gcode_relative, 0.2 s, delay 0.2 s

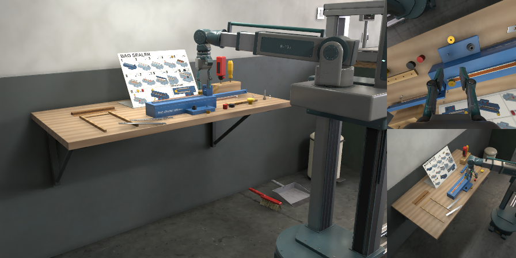R 278 -542 942, 0 0 -100, 96 -29 0, 35. Base. Camera 1324 870 1227, -55 -79 -27, -82 57 -1

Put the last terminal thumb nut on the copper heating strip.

G91 G1 X5.8 Y17.1 Z-27.3 A0.1 B-0.1 C4.8 S35.5
